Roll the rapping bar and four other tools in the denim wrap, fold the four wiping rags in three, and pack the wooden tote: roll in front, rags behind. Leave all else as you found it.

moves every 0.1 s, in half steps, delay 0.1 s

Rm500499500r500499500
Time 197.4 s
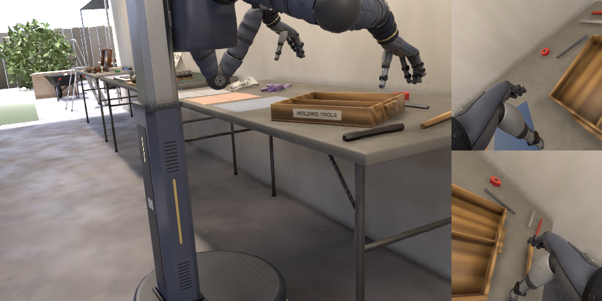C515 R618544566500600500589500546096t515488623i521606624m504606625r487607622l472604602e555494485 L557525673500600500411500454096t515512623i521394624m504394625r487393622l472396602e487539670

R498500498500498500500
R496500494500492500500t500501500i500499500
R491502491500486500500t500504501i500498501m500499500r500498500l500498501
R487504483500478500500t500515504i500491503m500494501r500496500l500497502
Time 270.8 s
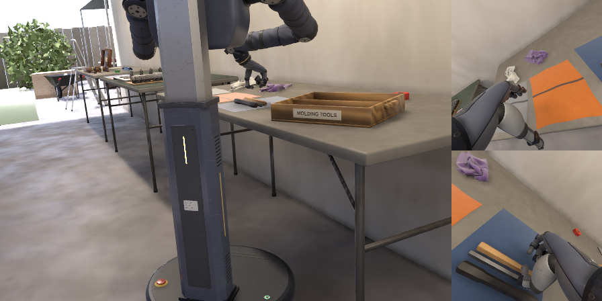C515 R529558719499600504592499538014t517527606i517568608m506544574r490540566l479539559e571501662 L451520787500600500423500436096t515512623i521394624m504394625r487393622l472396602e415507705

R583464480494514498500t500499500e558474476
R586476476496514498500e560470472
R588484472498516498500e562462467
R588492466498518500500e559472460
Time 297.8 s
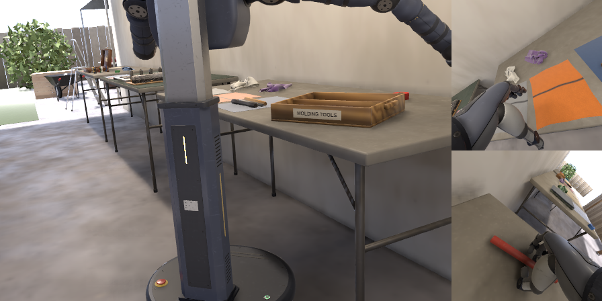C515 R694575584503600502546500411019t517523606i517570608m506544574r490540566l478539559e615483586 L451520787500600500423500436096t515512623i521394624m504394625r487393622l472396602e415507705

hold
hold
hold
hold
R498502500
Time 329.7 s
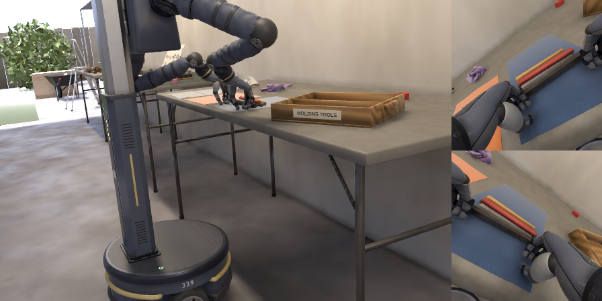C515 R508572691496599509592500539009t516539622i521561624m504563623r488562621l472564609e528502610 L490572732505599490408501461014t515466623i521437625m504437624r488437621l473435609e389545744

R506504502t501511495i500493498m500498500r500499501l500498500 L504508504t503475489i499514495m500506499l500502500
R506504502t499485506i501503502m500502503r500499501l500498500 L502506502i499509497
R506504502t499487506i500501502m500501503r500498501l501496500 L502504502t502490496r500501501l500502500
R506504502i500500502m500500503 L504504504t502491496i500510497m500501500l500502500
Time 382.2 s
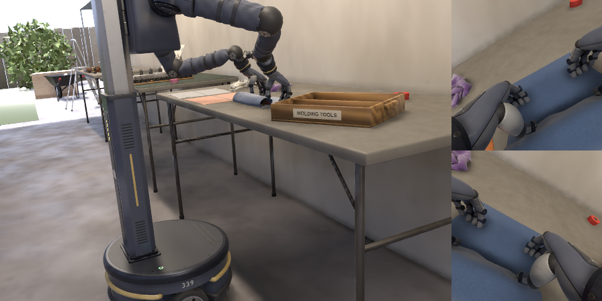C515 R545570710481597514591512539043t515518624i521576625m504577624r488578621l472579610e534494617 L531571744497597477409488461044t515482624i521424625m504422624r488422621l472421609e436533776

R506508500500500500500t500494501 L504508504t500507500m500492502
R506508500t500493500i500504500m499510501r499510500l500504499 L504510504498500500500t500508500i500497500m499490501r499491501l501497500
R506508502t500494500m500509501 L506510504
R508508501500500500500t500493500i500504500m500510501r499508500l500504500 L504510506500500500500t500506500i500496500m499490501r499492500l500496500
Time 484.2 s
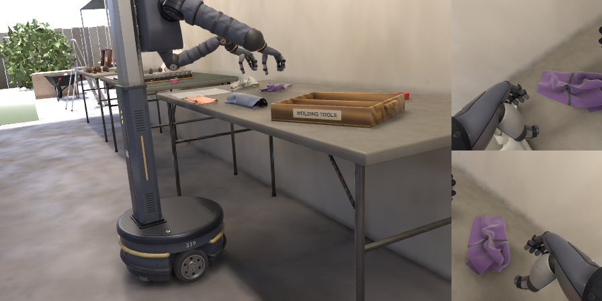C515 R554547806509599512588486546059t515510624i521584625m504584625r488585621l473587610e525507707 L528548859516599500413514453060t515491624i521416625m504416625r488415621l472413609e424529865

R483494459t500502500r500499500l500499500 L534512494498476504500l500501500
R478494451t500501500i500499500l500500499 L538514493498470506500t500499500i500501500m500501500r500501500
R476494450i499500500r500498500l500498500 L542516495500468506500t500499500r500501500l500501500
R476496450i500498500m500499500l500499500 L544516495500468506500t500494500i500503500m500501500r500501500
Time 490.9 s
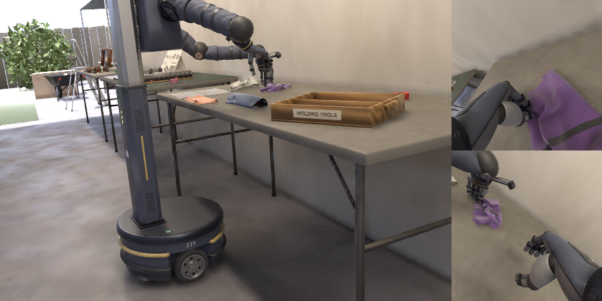C515 R535543766509599513588486546051t515514624i521579625m504580626r488580621l473582609e513497667 L555572858502600503460503408000t514461625i520448626m503449626r488453622l472451609e463517840

L496510500
L496506500
L496500500
L496490498
L496476494502500500500
L495466490504502500500
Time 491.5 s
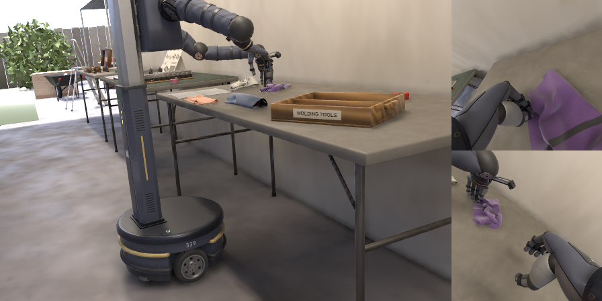C515 R535543766509599512588486546051t515514624i521579625m504580626r488580621l473582609e513497667 L554571858501600503460503408000t513461625i520447626m504449626r488453622l472451609e462517841

L493462484506506498500
L493458480508508497500
R500500500 L492456478508508497500
L492456476508508497500
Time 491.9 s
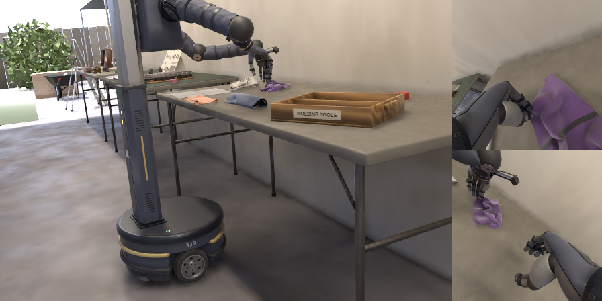C515 R535543766509599513588486546051t515514624i521579625m504580626r488580621l473582609e513497667 L553563855503600507457508410000t513461625i520447626m504449626r488453622l472451609e460519842

L492464478508506497500
L495476484506504498500
L497488492
hold
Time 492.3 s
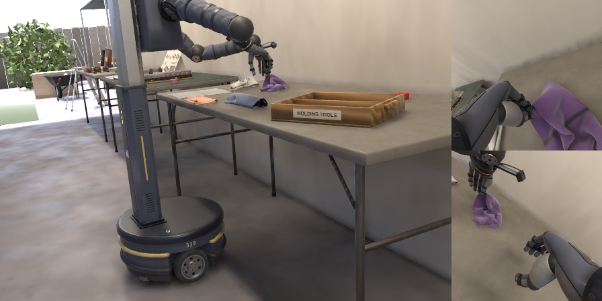C515 R535543766509599513588486546051t515514624i521579625m504580626r488580621l473582609e513497667 L552555851506599512453513413000t513461625i520447626m504449626r488453622l472451609e459520843

hold
hold
hold
L498490494504504498500
L495478488508506495500
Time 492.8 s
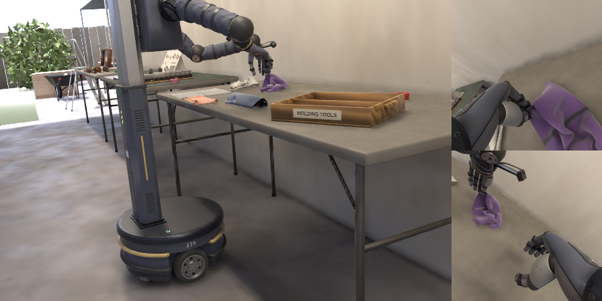C515 R535543766509599512588486546051t515514624i521579625m504580626r488580621l473582609e513497667 L552554850506599512453514413000t513461625i520447626m504449626r488453622l472451609e459520843

L491462481511510491500
L488448473515516489500e485504521
L486438467517518487500
L485434463519520487500
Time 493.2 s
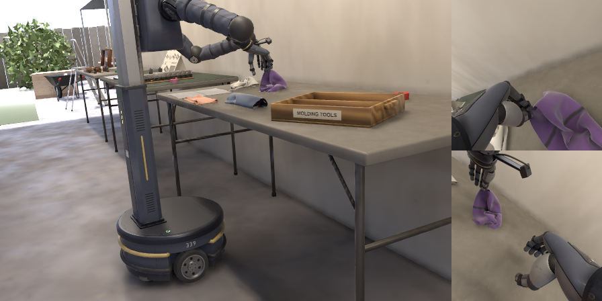C515 R535543766509599512588486546051t515514624i521579625m504580626r488580621l473582609e513497667 L550545846514597521446525420000t513461625i520447626m504449626r488453622l472451609e456521846

L485434463519520487500
L485432465519520487500
L486428469519518485500
L486424469519518483500e498488522
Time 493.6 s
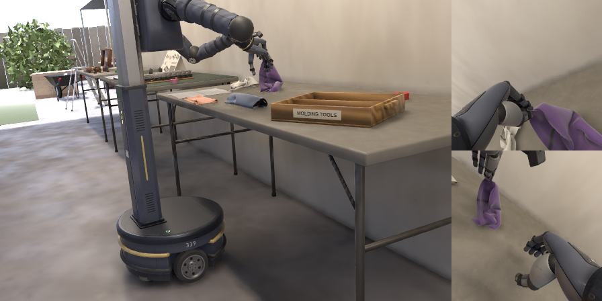C515 R535543766509599513588486546051t515514624i521579625m504580626r488580621l473582609e513497667 L547531838528591531439542433000t513461625i520448626m504449625r488453622l472451609e454521849

L484424471517518481500e498484526
L482424477517518481500
L482428477515518483500
L484432479515516483500
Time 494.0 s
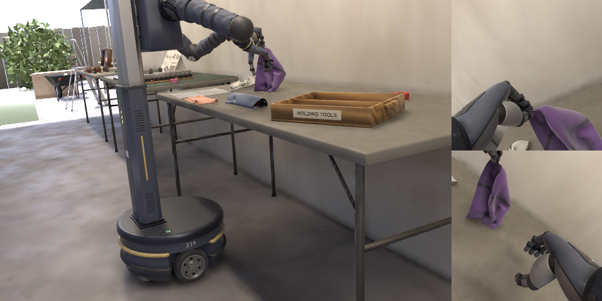C515 R535543766509599512588486546051t515514624i521579625m504580626r488580621l473582609e513497667 L544514833545581538438558447000t513461625i520448626m504449625r488453622l472451609e453519854

L489450485511512487500
L493470490507508491500
L498486496
hold
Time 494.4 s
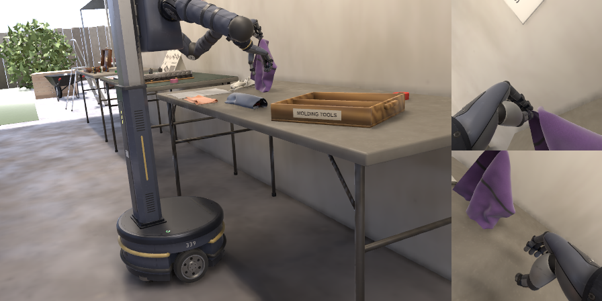C515 R535543766509599512588486546051t515514624i521579625m504580626r488580621l473582609e513497667 L543504830554574539439567457000t513461625i520448626m504449625r488453622l472451609e453517857

hold
hold
hold
hold
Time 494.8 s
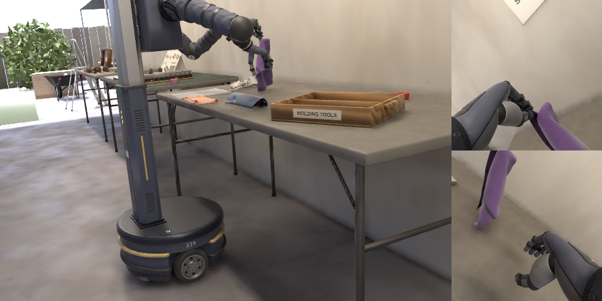C515 R535543766509599512588486546051t515514624i521579625m504580626r488580621l473582609e513497667 L543504830554574539439567457000t513461625i520448626m504449625r488453622l472451609e453517857

hold
hold
hold
hold
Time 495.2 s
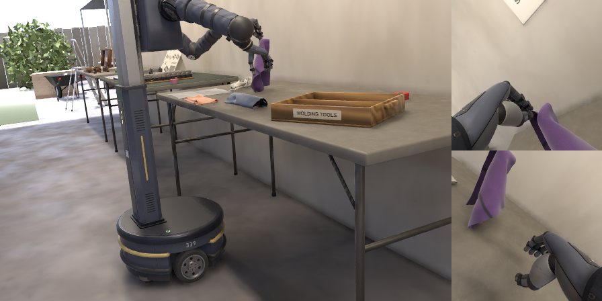C515 R535543766509599512588486546051t515514624i521579625m504580626r488580621l473582609e513497667 L543504830554574539439567457000t513461625i520448626m504449625r488453622l472451609e453517857

hold
hold
hold
hold
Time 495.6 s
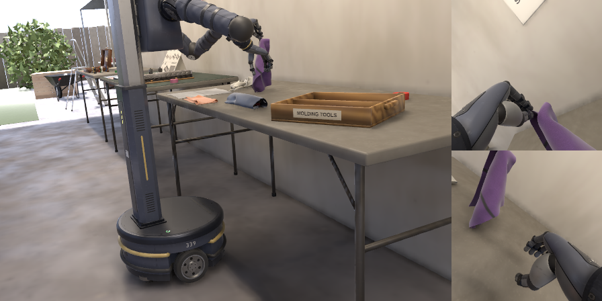C515 R535543766509599512588486546051t515514624i521579625m504580626r488580621l473582609e513497667 L543504830554574539439567457000t513461625i520448626m504449625r488453622l472451609e453517857

hold
hold
hold
hold
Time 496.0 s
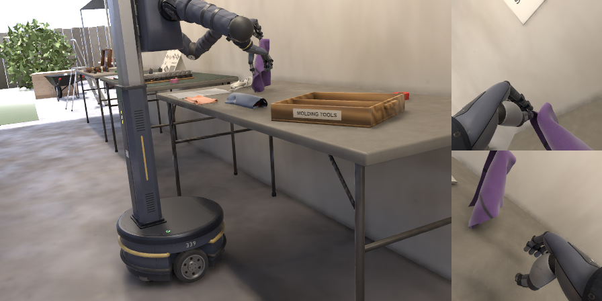C515 R535543766509599512588486546051t515514624i521579625m504580626r488580621l473582609e513497667 L543504830554574539439567457000t513461625i520448626m504449625r488453622l472451609e453517857

hold
hold
hold
hold
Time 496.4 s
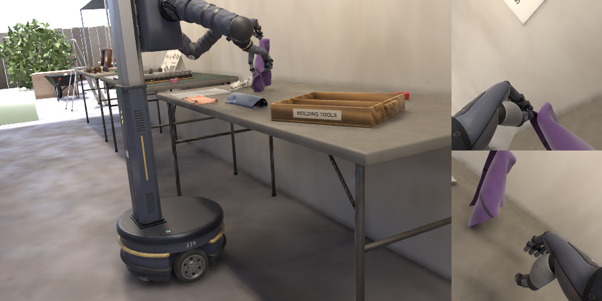C515 R535543766509599512588486546051t515514624i521579625m504580626r488580621l473582609e513497667 L543504830554574539439567457000t513461625i520448626m504449625r488453622l472451609e453517857

hold
hold
hold
hold
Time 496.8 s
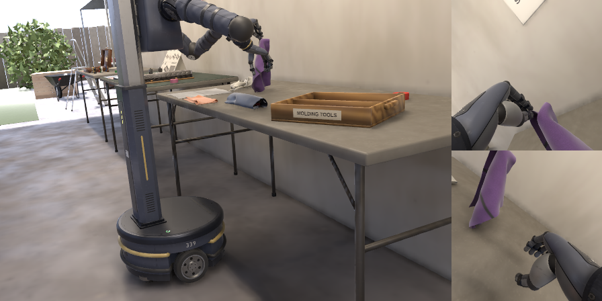C515 R535543766509599512588486546051t515514624i521579625m504580626r488580621l473582609e513497667 L543504830554574539439567457000t513461625i520448626m504449625r488453622l472451609e453517857

hold
hold
hold
hold
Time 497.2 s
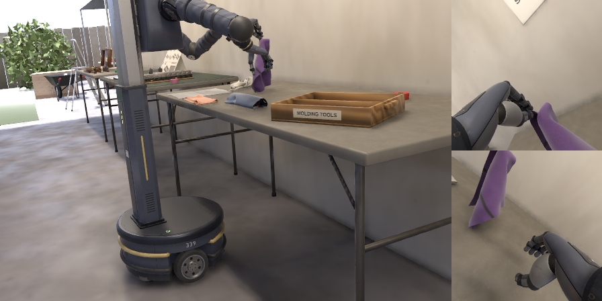C515 R535543766509599512588486546051t515514624i521579625m504580626r488580621l473582609e513497667 L543504830554574539439567457000t513461625i520448626m504449625r488453622l472451609e453517857

hold
hold
hold
hold
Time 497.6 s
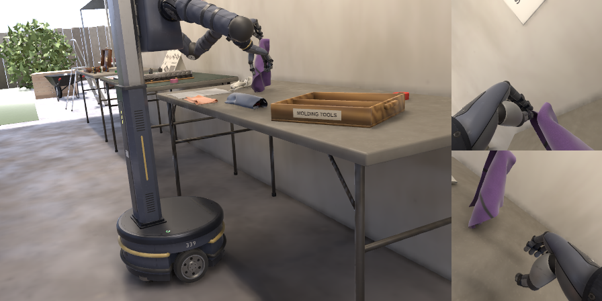C515 R535543766509599512588486546051t515514624i521579625m504580626r488580621l473582609e513497667 L543504830554574539439567457000t513461625i520448626m504449625r488453622l472451609e453517857

hold
hold
hold
hold
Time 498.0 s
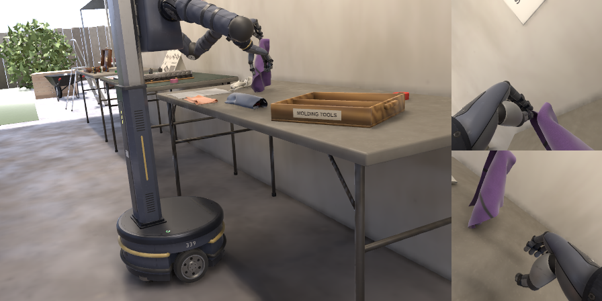C515 R535543766509599512588486546051t515514624i521579625m504580626r488580621l473582609e513497667 L543504830554574539439567457000t513461625i520448626m504449625r488453622l472451609e453517857

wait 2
R500500496500498500500 L496500496
R497502492500496500500 L489500491500498500500
R497502484500494500500 L481500481500494500500e507500489
R494504478500490500500 L474500474500492502500
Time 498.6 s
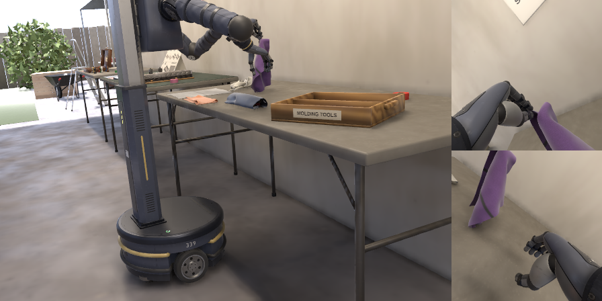C515 R535543765509599512587486547051t515514624i521579625m504580626r488580621l473582609e512496666 L542504829554574539440567456000t513461625i520448626m504449625r488453622l472451609e453517857

R494506472500490500500 L470498468500492502500
R494508472500490500500 L465498466498492502500
R494508472500488500500 L465498466498492500500
R494508472502488500500 L465500464500490500500
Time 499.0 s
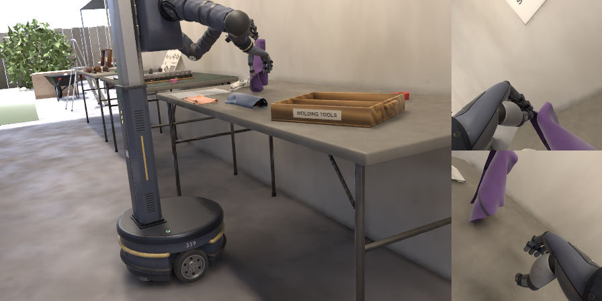C515 R534545760508599513584486553051t515514624i521579625m504580626r488580621l473582609e508491660 L535504823551575542442566453000t513461625i520448626m504449625r488453622l472451609e455518852

R494508470500490502500 L465502466500490502500
R494508472500490502500 L467500466500492502500
R494508472500488500500 L467500466498492502500e500526448
R494508472500488500500 L467500466498490502500e486546425
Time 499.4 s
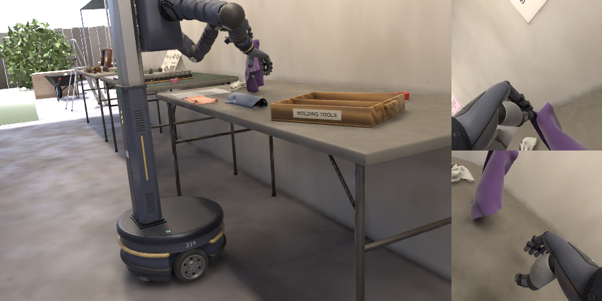C515 R533546754507599514579486559051t515514624i521579625m504580626r488580621l473582609e504485653 L528504816548575545445566449000t513461625i520448626m504449625r488453622l472451609e457520845

R496506472500490500500 L467500466500490502500e480548419
R496504474500492500500 L470500470500492500500e481538429
R497504480500494500500 L478500478500494500500e484526449
R497502488500494500500 L487500487500496500500e490514467
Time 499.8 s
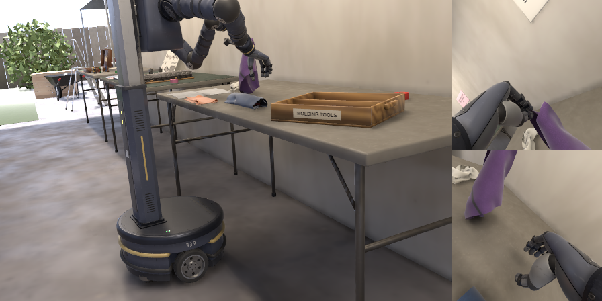C515 R532548748506599514574486565051t515514624i521579625m504580626r488580621l473582609e500479649 L521504809544576547447564445000t513461625i520448626m504449625r488453622l472451609e454529830

L494500494
hold
hold
R500500500
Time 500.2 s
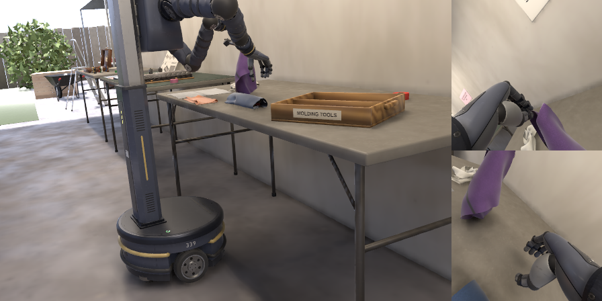C515 R531548747505599515573486567051t515514624i521579625m504580626r488580621l473582609e499477648 L519504807543577548448564444000t513461625i520448626m504449625r488453622l472451609e452531826

hold
L500502504
L501508508498498502500
L501516514496498504500
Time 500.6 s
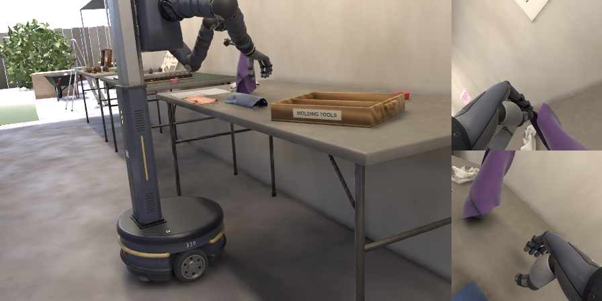C515 R531548746505599515573486567051t515514624i521579625m504580626r488580621l473582609e499477648 L519504807543576548448564444000t513461625i520448626m504449625r488453622l472451609e452531826

L504528522494496504500e491504519
L504536530492496507500e490502529
L506540534490496507500e488502531
L508540533488496507500e484506521
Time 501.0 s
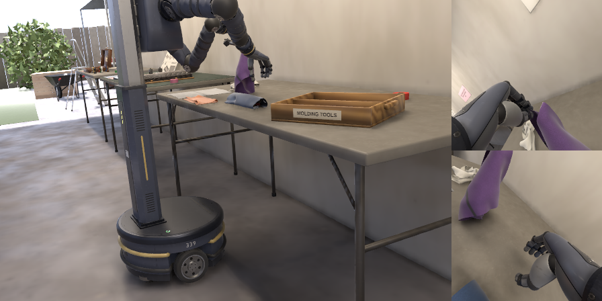C515 R531548746505599515573486567051t515514624i521579625m504580626r488580621l473582609e499477648 L520510812539580546447560440000t513461625i520448626m504449625r488453622l472451609e450532829

R500500500 L508540533488496507500e474516504
L506542534491494509500e469522492
L506544534491494509500
L506544534490496507500
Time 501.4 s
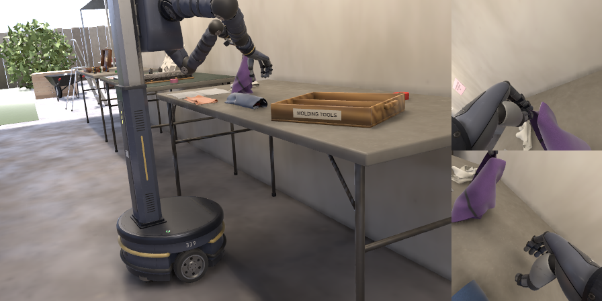C515 R531548746505599514573486567051t515514624i521579625m504580626r488580621l473582609e499477648 L521519819533585540446552434000t513461625i520448626m504449625r488453622l472451609e445535831

L505542536490496507500
L505542536490496507500
L504542534491494509500
L506542532491494509500
